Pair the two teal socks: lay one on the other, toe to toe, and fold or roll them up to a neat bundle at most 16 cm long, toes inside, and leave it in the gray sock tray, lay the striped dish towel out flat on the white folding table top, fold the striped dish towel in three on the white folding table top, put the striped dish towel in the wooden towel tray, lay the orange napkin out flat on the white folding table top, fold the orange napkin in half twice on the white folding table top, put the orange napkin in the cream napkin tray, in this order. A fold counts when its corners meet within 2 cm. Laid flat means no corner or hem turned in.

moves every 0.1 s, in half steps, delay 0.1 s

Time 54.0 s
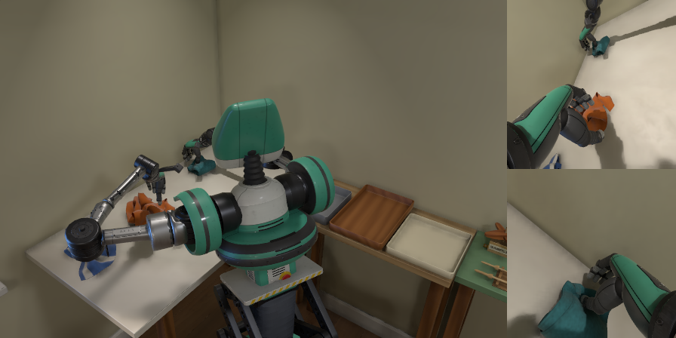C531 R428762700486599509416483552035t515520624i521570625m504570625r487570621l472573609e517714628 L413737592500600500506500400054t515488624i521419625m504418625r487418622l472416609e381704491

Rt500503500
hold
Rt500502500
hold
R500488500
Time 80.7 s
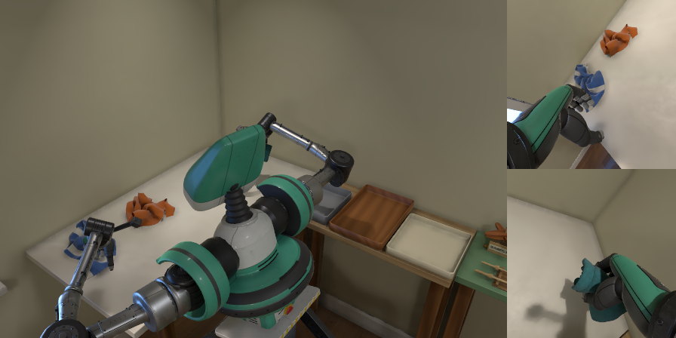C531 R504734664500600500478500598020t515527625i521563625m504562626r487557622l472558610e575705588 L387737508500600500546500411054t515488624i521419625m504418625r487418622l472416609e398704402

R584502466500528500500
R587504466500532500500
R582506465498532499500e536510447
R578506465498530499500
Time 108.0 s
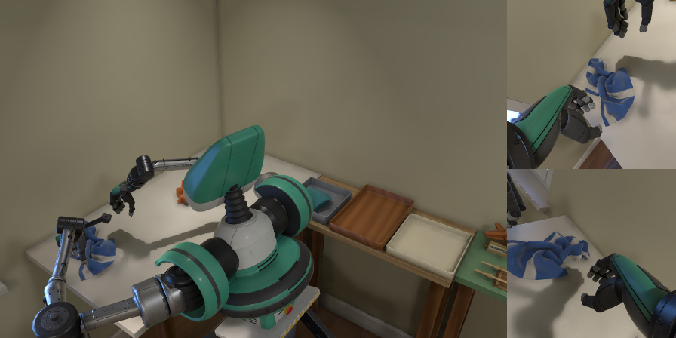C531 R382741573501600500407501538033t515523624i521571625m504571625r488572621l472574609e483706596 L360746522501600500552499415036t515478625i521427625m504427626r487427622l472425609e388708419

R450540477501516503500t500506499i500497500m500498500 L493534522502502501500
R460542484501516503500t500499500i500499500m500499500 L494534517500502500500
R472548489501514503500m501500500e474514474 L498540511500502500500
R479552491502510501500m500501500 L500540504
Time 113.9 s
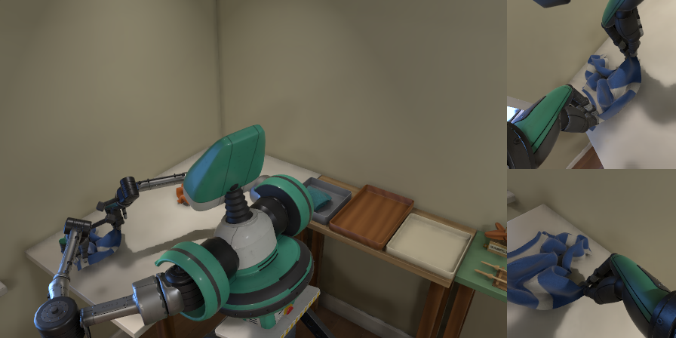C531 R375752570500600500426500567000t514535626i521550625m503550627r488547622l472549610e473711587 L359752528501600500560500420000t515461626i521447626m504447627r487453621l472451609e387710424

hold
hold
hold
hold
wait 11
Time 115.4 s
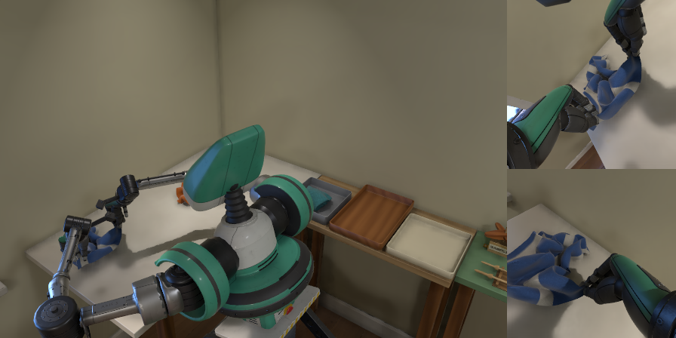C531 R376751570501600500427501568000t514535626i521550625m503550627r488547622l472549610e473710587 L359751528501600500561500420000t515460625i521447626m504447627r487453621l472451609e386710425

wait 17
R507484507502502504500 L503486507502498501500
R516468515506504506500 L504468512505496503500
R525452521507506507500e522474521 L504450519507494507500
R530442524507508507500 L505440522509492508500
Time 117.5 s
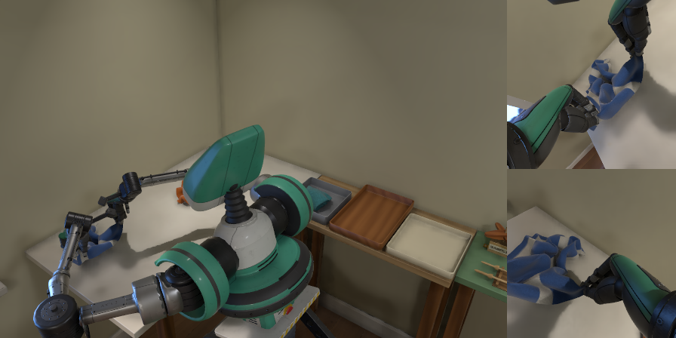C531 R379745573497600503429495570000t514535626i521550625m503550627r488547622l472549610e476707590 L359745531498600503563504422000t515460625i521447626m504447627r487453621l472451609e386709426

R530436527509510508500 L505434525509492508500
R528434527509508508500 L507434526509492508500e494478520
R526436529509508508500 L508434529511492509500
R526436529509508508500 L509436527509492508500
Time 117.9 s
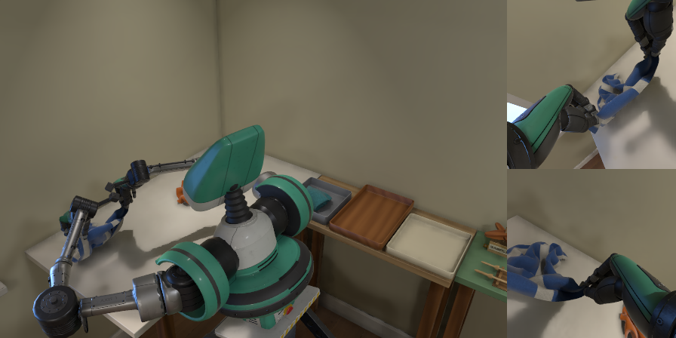C531 R384733578491599509433487573000t514536626i521550625m503550627r488547622l472549610e480703594 L360733536492599509567512426000t515460625i521447626m504447627r487453621l472451609e385706429

R526434526512508508500 L509436527511492509500
R524434525512506508500e523468512 L507434526511490512500
R524434525512504510500 L510434525511490512500e497478527
R523434524512502510500 L511434526511492512500
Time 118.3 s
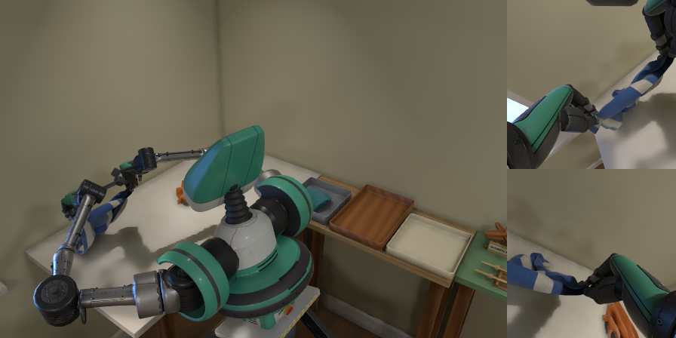C531 R389719584485597518438477575000t514536626i521550625m503550627r488547622l472549610e485697597 L361719542484597516570523432000t515460625i521447626m504447627r487453621l472451609e384703435

R523430524515504510500 L511430526512492515500
R522436521513504509500 L511438526510490514500
R517436521512504510500 L510438525511490512500
R516446520512502508500 L511444524510492511500e500474529
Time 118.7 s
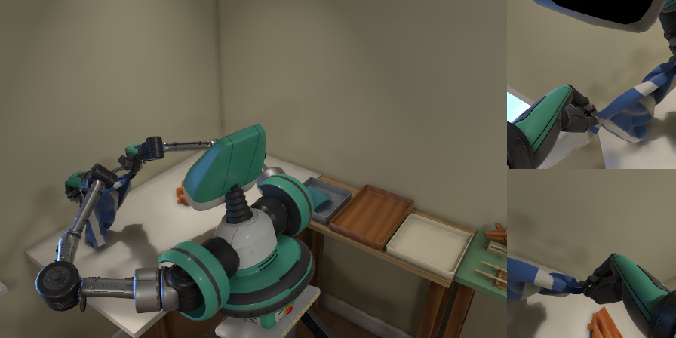C531 R394704590478594528442465574000t514536626i521550625m503549627r488547622l472549610e490691599 L363704548473594523572535440000t515460625i521447626m504448627r487453621l472451609e383698441

R515458514508502505500 L510454518506496509500
R511468509507502504500 L506468513504496505500
R504478505 L501478506
L500494500502500501500
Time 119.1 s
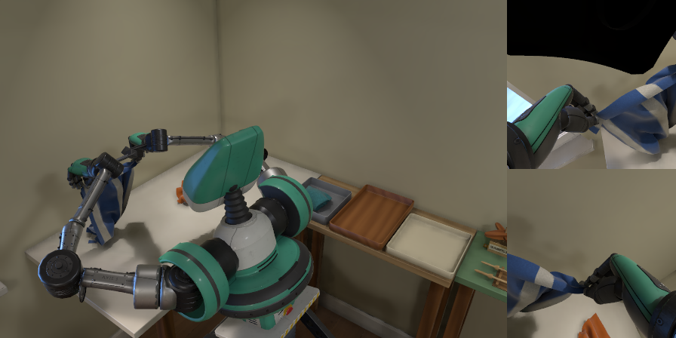C531 R396695593475591534445458572000t514536626i521550625m503549627r488547622l472549610e493689599 L364696552468591526572541444000t515460625i521447626m504448627r487453621l472451609e383693447

hold
hold
hold
hold
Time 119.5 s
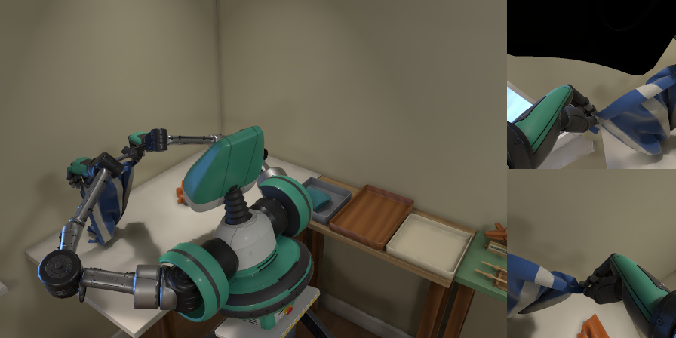C531 R396695593475591534445458572000t514536626i521550625m503549627r488547622l472549610e493689599 L364695552467591526572542444000t515460625i521447626m504448627r487453621l472451609e383693447

hold
R501500498
R501498498 L501496498
R501490498e501498498 L503488499e502502504
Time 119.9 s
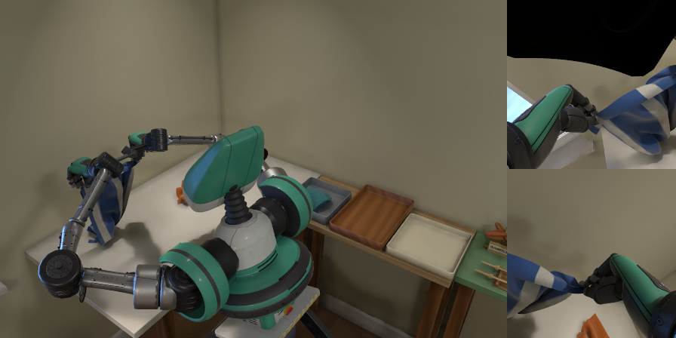C531 R396695593475591534445458572000t514536626i521550625m503549627r488547622l472549610e493689599 L364695552467591526572542444000t515460625i521447626m504448627r487453621l472451609e383693447

R503476499501500503500 L504478498502500501500
R504464498e497496493 L504466498e505492508
R504464498e490500489 L502462497e507492512
R501448498e494480484 L501448498e512476510
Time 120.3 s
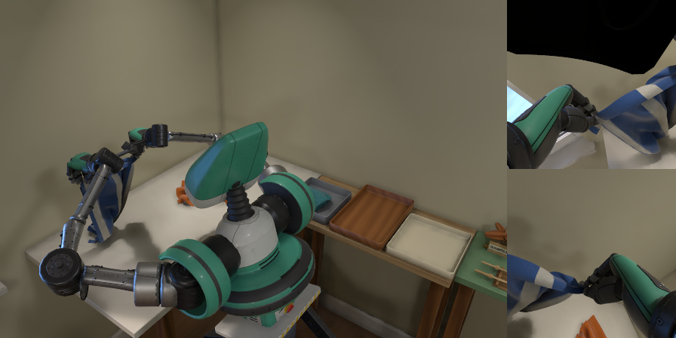C531 R396689593474590534445457572000t514536626i521550625m503549627r488547622l472549610e492688599 L365690552467590527571543444000t515460625i521447626m504448627r487453621l472451609e384693448

R503448499e498472484 L501450498e513470509
R503452499e498472484 L501452498e512470508
R500462500e501474487 L500460500e512470503
R498462499e501470487 L499460502e513468501
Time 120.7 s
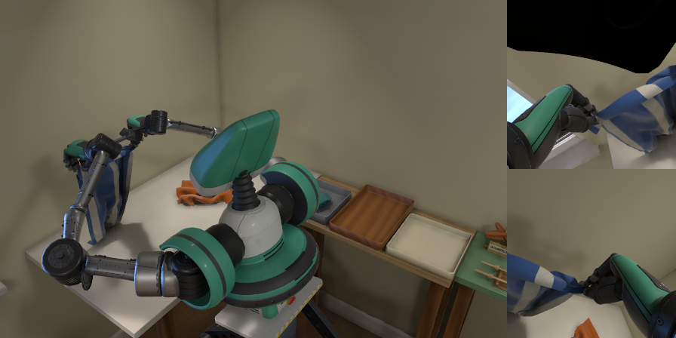C531 R397678592474590534446457572000t514536626i521550625m503549627r488547622l472549610e491683595 L365678551467590527571543444000t515460625i521447626m504448627r487453621l472451609e387687450

R500454500e501466487 L500454500e512464503
R502460501e503470488 L501460498e511468502
R500464500e502472489 L501464498e511470502
R500462500e500470488 L499462502e511470502
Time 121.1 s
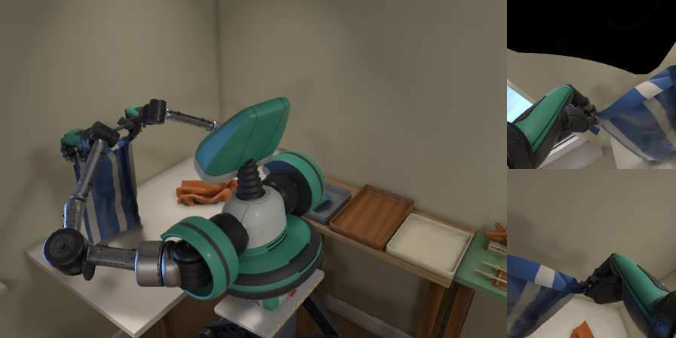C531 R397670593474590534446457572000t514536626i521550625m503549627r488547622l472549610e492676592 L365670551467591527571542444000t515460625i521447626m504448627r487453621l472451609e389680451

R500462500e500472488 L499464502e511470502
R500464500e502470489 L500464500e511468502
R500462500e500470488 L501460498e511468502
R500460500e500470488 L500460500e511468505
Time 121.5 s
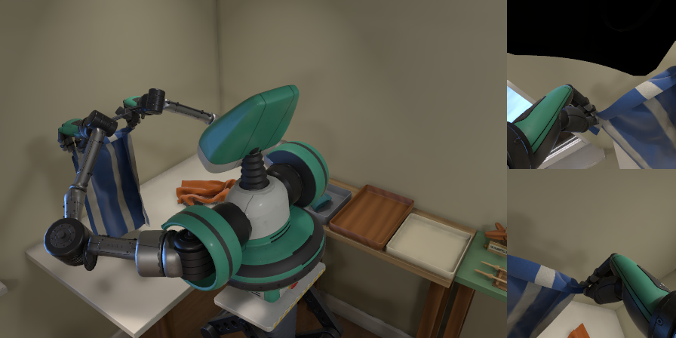C531 R396662593474590534446457572000t514536626i521550625m503549627r488547622l472549610e492670590 L365662551467591527571542444000t515460625i521447626m504448627r487453621l472451609e392673451

R500458500e500468488 L500460500t501483494e511466505
R500462500e500468488 L500462500e509468504
R499464502e500470488 L500462500e509468504
R499460502e499470487 L499460502e510468507
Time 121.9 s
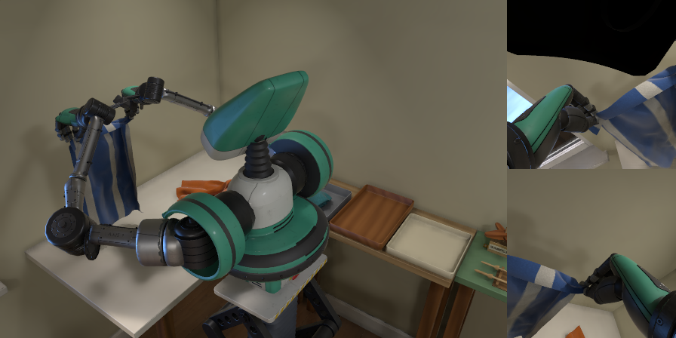C531 R396653593474590534446457572000t514536626i521550625m503549627r488547622l472549610e492663587 L365653552467591527572542444000t515460625i521447626m504448627r487453621l472451609e394666452

R500456500e497468486 L499456502e510466507
R500456500e495470485 L498458499e511468509
R500462500e495474485 L500462500e509472508
R500472500e496480488 L500470500e510476507
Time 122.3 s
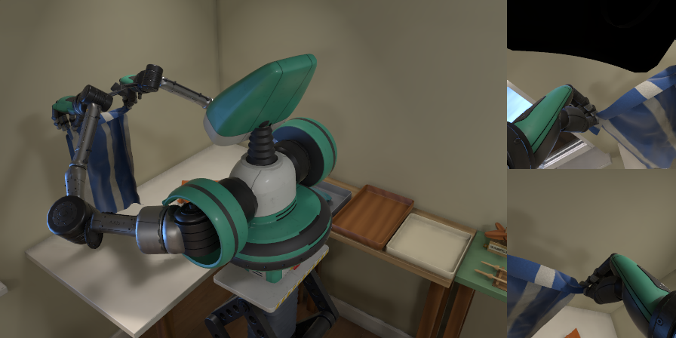C531 R396643593474590534445457572000t514536626i521550625m503549627r488547622l472549610e491655583 L365643552467591527571542444000t515460625i521447626m504448627r487453621l472451609e397657454

R499482502e496490488 L498480499e507488507
R499490502501500498500e493504488 L499492502
L499500502498500499500e503508509
Rt502519494
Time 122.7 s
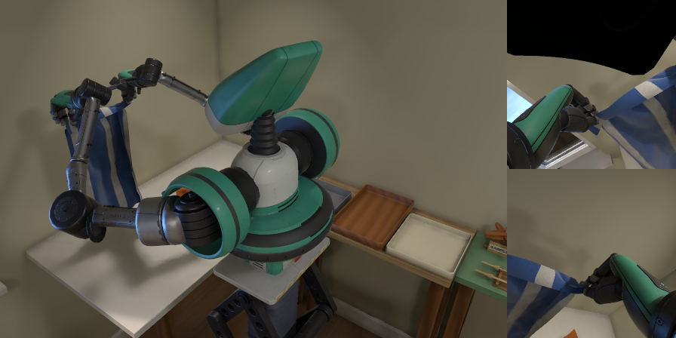C531 R396640593475591534445458572000t514536626i521550625m503549627r488547622l472549610e490654581 L364641552467591526572542444000t515460625i521447626m504448627r487453621l472451609e398656456

hold
hold
hold
hold
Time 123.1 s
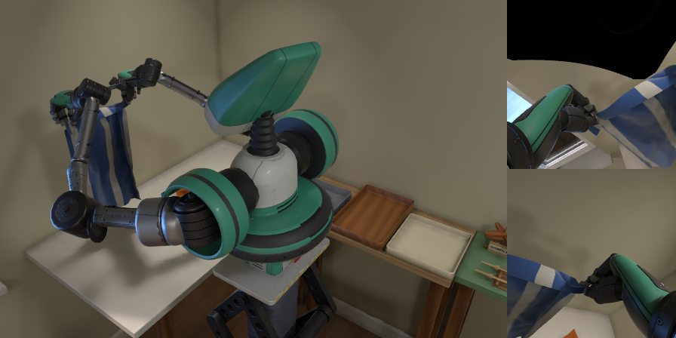C531 R396640593475590534445457572000t514536626i521550626m503549627r488547622l472549610e490655581 L364641552468591526572542444000t515460625i521447626m504448626r487453621l472451609e398656456

hold
hold
hold
hold
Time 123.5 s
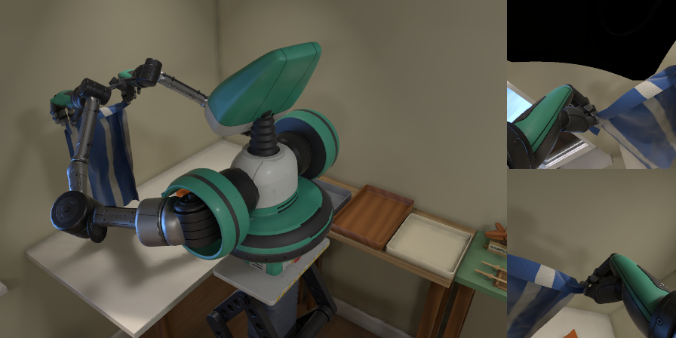C531 R396640593475590534445457572000t514536626i521551626m503549627r488547622l472549610e490654581 L364641552468591526572542444000t515460625i521447626m504448626r487453621l472451609e398656456

hold
Rt502519494
hold
hold
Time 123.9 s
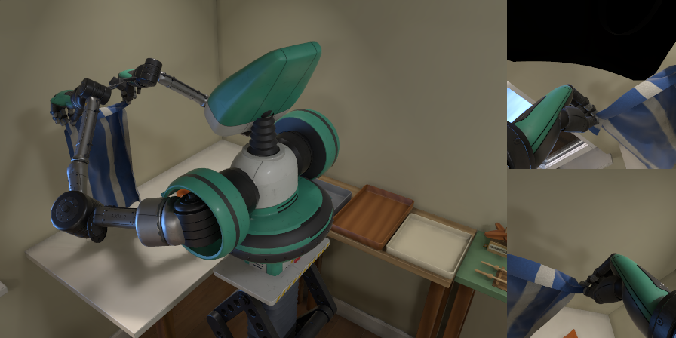C531 R396640593475590534445457572000t514536626i521551626m503549627r488547622l472549610e490654581 L364641552468591526572542444000t515460625i521447626m504448626r487453621l472451609e398656456

hold
hold
hold
hold
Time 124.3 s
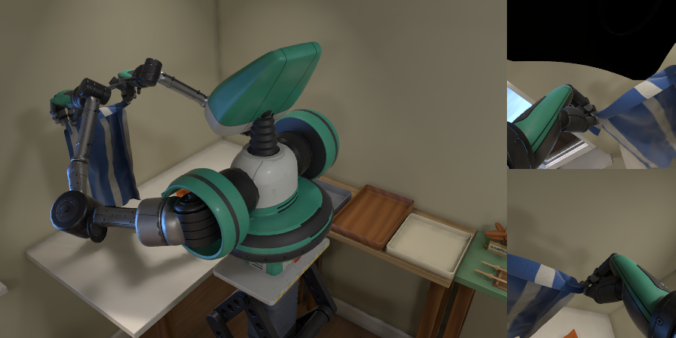C531 R396640593475590534445457572000t514536626i521551626m503550627r488547622l472549610e490654581 L364641552468591526572542444000t515460625i521447626m504448626r487453621l472451609e398656456

hold
hold
hold
hold
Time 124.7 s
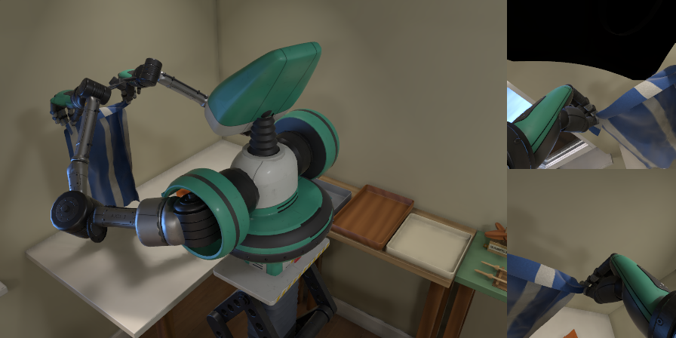C531 R396640593475590534445457572000t514536626i521551626m503550627r488547622l472549610e490654581 L364641552468591526572542444000t515460625i521447626m504448626r487453621l472451609e398656456

hold
Rt502519494
hold
Ri499491497
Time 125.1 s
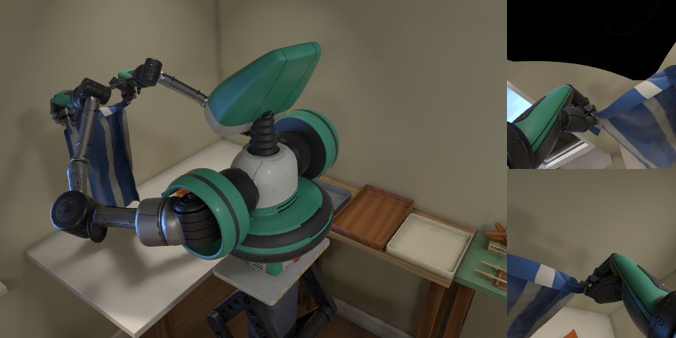C531 R396640593475590534445457572000t514536626i521551626m503550627r488547622l472549610e490654581 L364641552468591526572542444000t515460625i521447626m504448626r487453621l472451609e398656456

hold
hold
hold
hold
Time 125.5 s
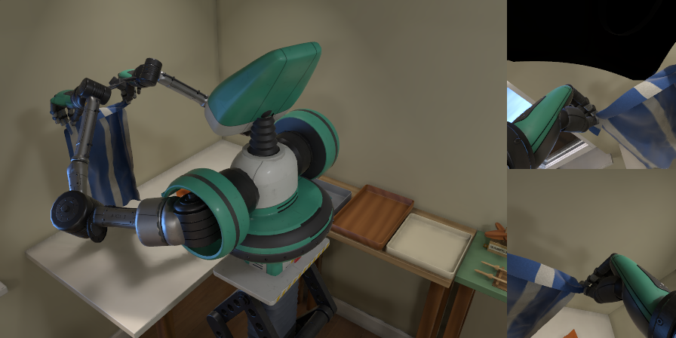C531 R396640593475590534445457572000t514537626i521552626m503550627r488547622l472549610e490654581 L364640552468591526572542444000t515460625i521447626m504448626r487453621l472451609e398656456

hold
hold
hold
hold
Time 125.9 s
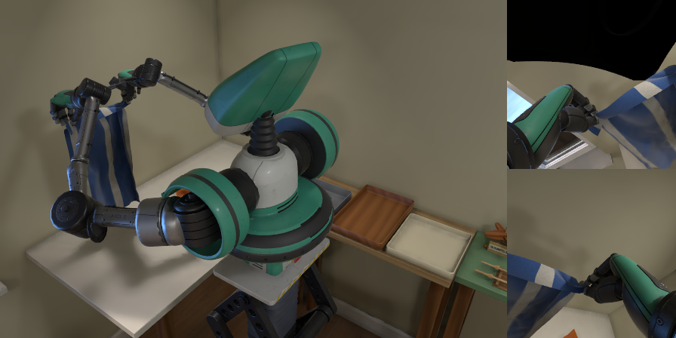C531 R396640593475590534445457572000t514537626i521552626m503550627r488547622l472549610e490654581 L364640552468591526572542444000t515460625i521447626m504448626r487453621l472451609e398656456

hold
hold
hold
hold
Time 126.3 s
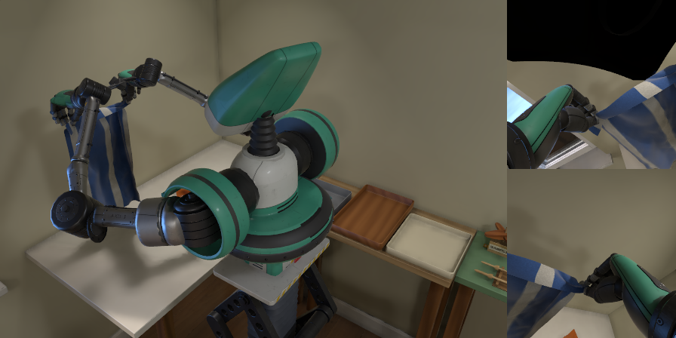C531 R396640593475590534445457572000t514537626i521552626m503550627r488547622l472549610e490654581 L364640552468591526572542444000t515460625i521447626m504448626r487453621l472451609e398656456

hold
hold
hold
hold
hold
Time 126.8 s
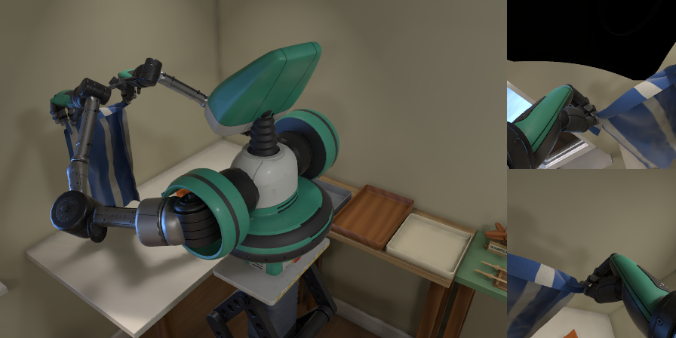C531 R396640593475590534445457572000t514537626i521552626m503550627r488547622l472549610e490654581 L364640552468591526572542444000t515460625i521447626m504448626r487453621l472451609e398656456

hold
hold
hold
hold
hold
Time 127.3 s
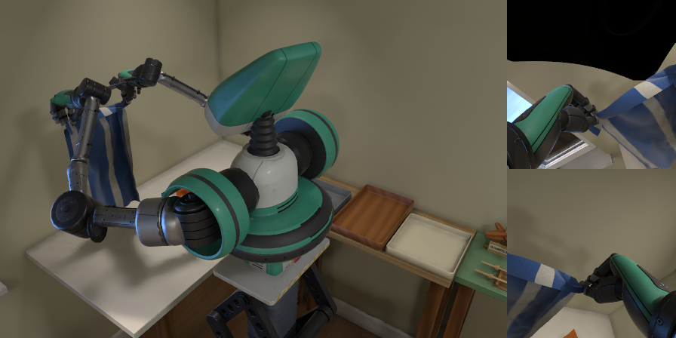C531 R396640593475590534445457572000t514537626i521552626m503550627r488547622l472549610e490654581 L364640552468591526572542444000t515460625i521447626m504448626r487453621l472451609e398656456

hold
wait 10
R493500507499492502500 L492498505501502503500
R486500515501482503500 L483498511502506504500
R478500524502472504500 L474498519504512505500
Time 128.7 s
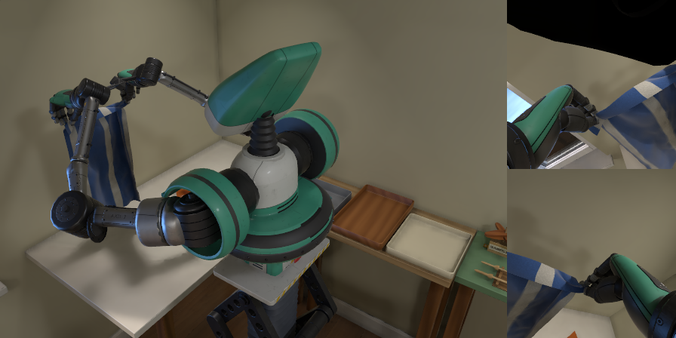C531 R395640594473590533443457570000t514537626i521552626m503550627r488547622l472549610e490655582 L363640553467590527570543443000t515460625i521447626m504448626r487453621l472451609e398656456

R470498531504466505500 L465498525504514505500
R465498535504462505500 L461498527505514503500
R464500537503462507500 L460496529506516506500
R463498538503462507500 L458498528506516506500
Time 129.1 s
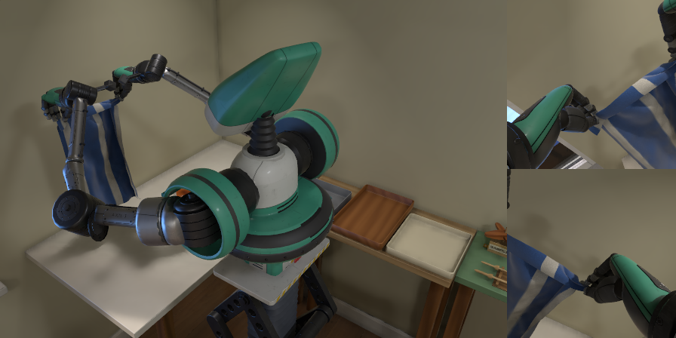C531 R387640600463589527428454552000t514537626i521552626m503549627r488547622l472549610e493656584 L356640558468589533563546438000t515460625i521447626m504449626r487453621l472451609e398656457

R463496538505464508500 L457498529506514506500
R460498536505478508500 L456498531507508507500
R457500537503492509500 L455500533507504507500
R454500537503498509500 L452500533507502507500
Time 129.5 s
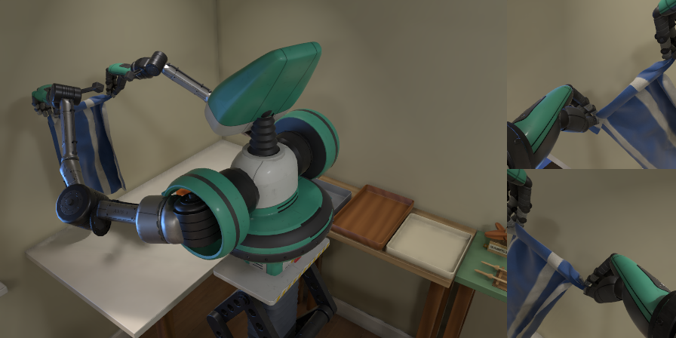C531 R377640609453586521422449536000t515537626i521552626m503549627r488547622l472549610e491655583 L345640566466585540555552435000t515460625i521447626m504449626r487453621l472451609e400654463

R454500537505498510500 L450500532508500505500
R457498537506500509500 L453498532508498505500
R462498533505500508500 L458500532506498506500
R469498525503500507500 L466498526506500506500
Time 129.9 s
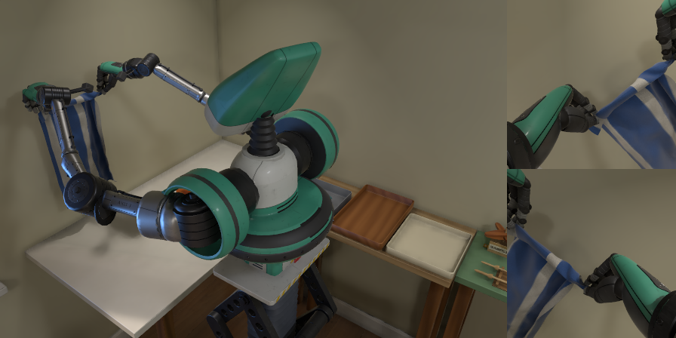C531 R368640615449583522424444534000t515537626i521552626m503549627r488547622l472549610e487651579 L336640573464583543554556437000t515460625i521447626m504449626r487453621l472451609e402652469

R478498519 L477498516
R489498510 L488498507
hold
R500498500502502501500 L500498500
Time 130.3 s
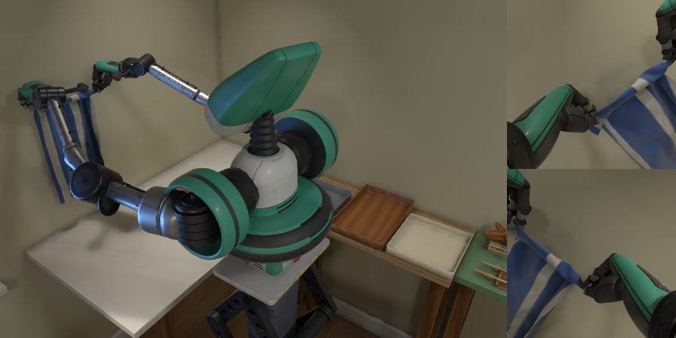C531 R364640619447582523425442533000t515537626i521552626m503549627r488547622l472549610e482647575 L332640576463581545552558438000t515460625i521447626m504449626r487453621l472451609e405648474

hold
hold
hold
hold
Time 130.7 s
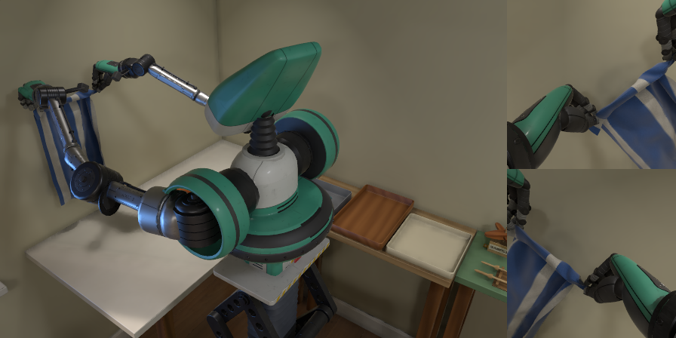C531 R364640619447581523426442533000t515537626i521552626m503549627r488547622l472549610e482647575 L332640577462581545552559438000t515460625i521447626m504449626r487453621l472451609e405648474

hold
hold
R502506501 L501506498
R502522501e497528501 L501520498e499530502
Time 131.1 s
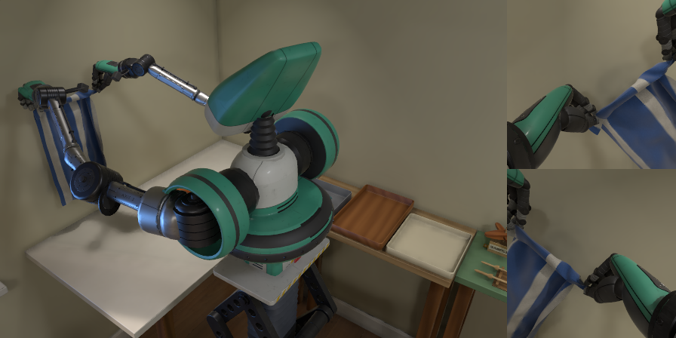C531 R364640619447581524426442533000t515537626i521552626m503549627r488547622l472549610e482647575 L332640576462581545552559438000t515460625i521447626m504449626r487453621l472451609e405648474

R500538500e492552497 L500536500e499554509
R499554502e491568499 L497554501e500570512
R498554503e493566500 L496552502e499568509
R499544502e493558500 L499546502e497560508
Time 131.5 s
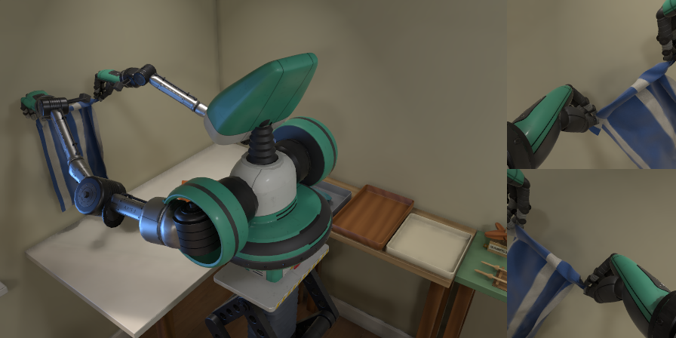C531 R364650619447581523426442534000t515537626i521552626m503549627r488547622l472549610e481657575 L332649576462581545552559438000t515460625i521447626m504449626r487453621l472451609e405658475

R501536498e493552503 L501536498e496552507
R502534497e493550503 L502532497e494550506
R503532499e492548505 L501532498e494550506
R500536500e492552505 L500538500e496554507
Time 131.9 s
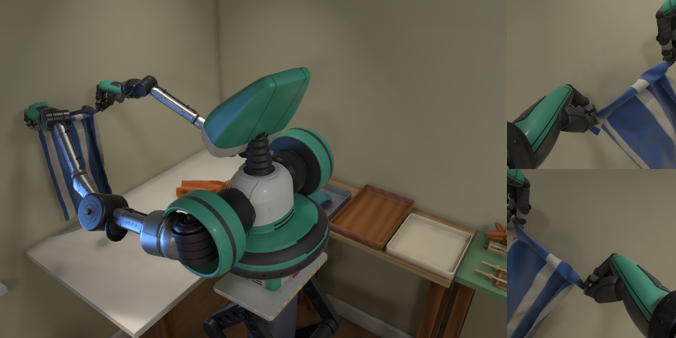C531 R364659619447581523426442533000t515537626i521552626m503549627r488547622l472549610e480669575 L332658577462581545552559438000t515460625i521447626m504449626r487453621l472451609e404670477

R502536501e491554503 L500538500e495556508
R503526499e489550502 L501526498e496552509
R504510498e490536501 L502508497e497536512
L504496498
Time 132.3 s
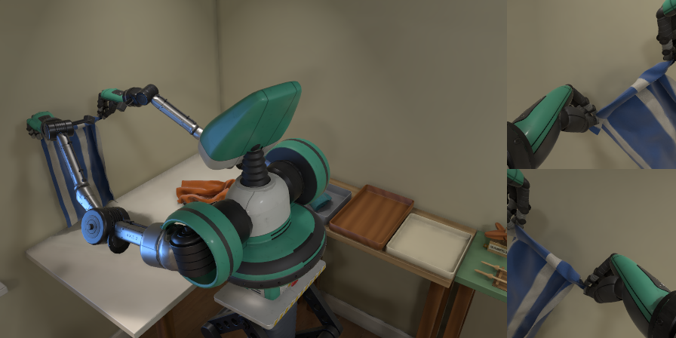C531 R364666619447581523426442533000t515537626i521552626m503549627r488547622l472549610e477683576 L332666577463581545552559438000t515460625i521447626m504449626r487453621l472451609e403684479

hold
hold
hold
hold
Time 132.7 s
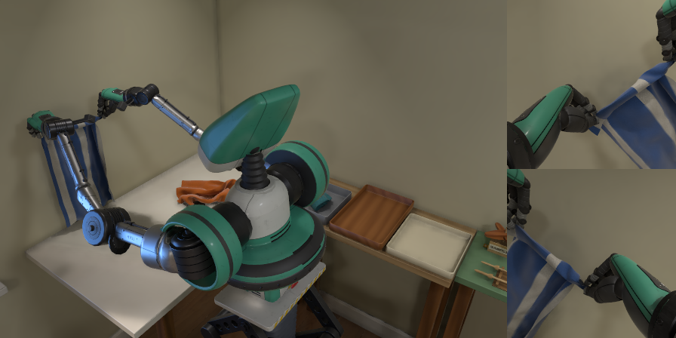C531 R364665619447581524426442533000t515537626i521552626m503549627r488547622l472549610e477682576 L332664576462581545552559438000t515460625i521447626m504449626r487453621l472451609e403683480

R499502502
hold
hold
hold
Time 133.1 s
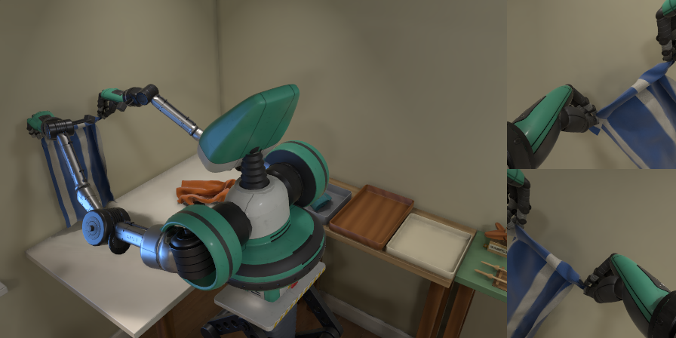C531 R364665619447581523426442533000t515537626i521552626m503549627r488547622l472549610e477682576 L332665577462581545552559438000t515460625i521447626m504449626r487453621l472451609e403683480

hold
hold
hold
hold
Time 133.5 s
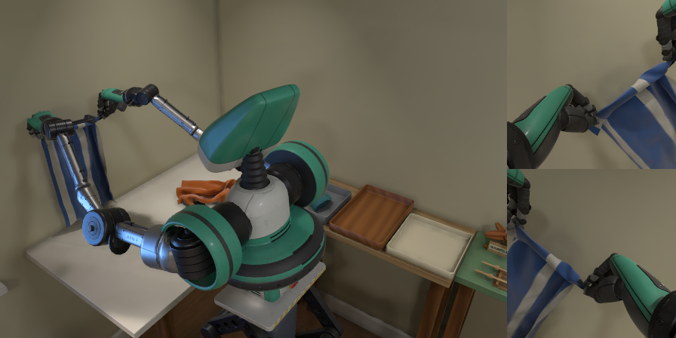C531 R364665619447581524426442533000t515537626i521552626m503549627r488547622l472549610e477682576 L332665576462581545552559438000t515460625i521447626m504449626r487453621l472451609e403683480

hold
hold
hold
hold
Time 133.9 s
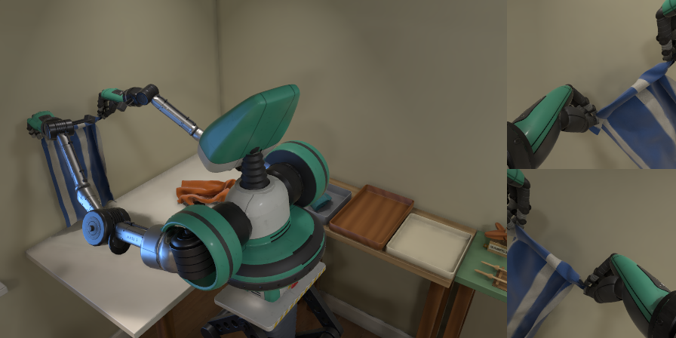C531 R364665619447581523426442533000t515537626i521552626m503549627r488547622l472549610e477682576 L332665576462581545552559438000t515460625i521447626m504449626r487453621l472451609e403683480

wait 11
R504510491500504500500 L502504489
R505524482500508500500 L506510480498498499500
R507536471499514497500e516532508 L508518469e488528471
R511540462500516496500e522526514 L511522462497498498500
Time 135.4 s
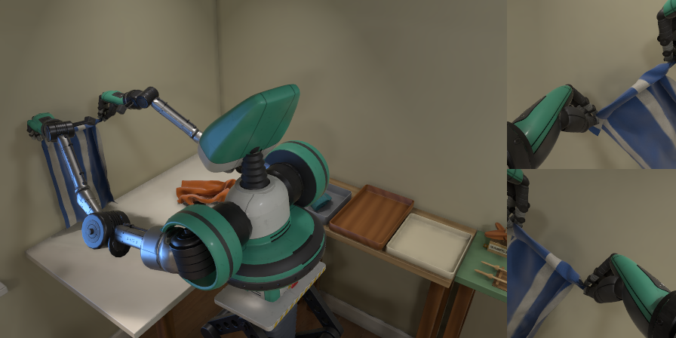C531 R365668617447581525427442536000t515537626i521552626m503549627r488547622l472549610e478686576 L332666574462581544553558438000t515460625i521447626m504449626r487453621l472451609e402686478

R514542457499516494500e520526510 L512526455495498497500
R513538454498516496500e515520510 L513524454496498495500
R514534452498516496500 L514528449
R515528450496514495500 L515530448497498498500
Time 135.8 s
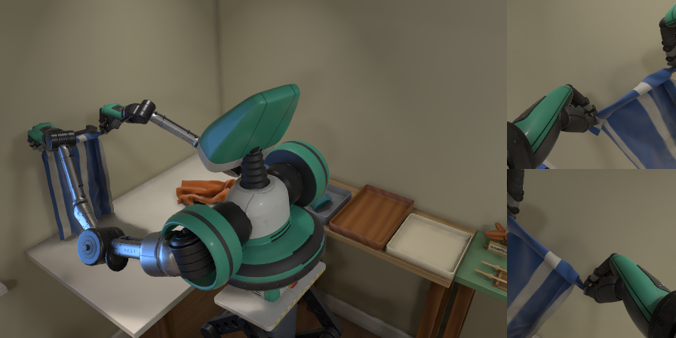C531 R368677607453583531431444546000t515537626i521552626m503549627r488547622l472549610e482693578 L336672564463583542555556438000t515460625i521447626m504449626r487453621l472451609e400696468

R517526449496512495500 L515532448495498497500
R519526448497512493500 L519532448496500495500
R523528453497510493500 L522534452496500495500
R524530456496506495500 L523536458494498494500
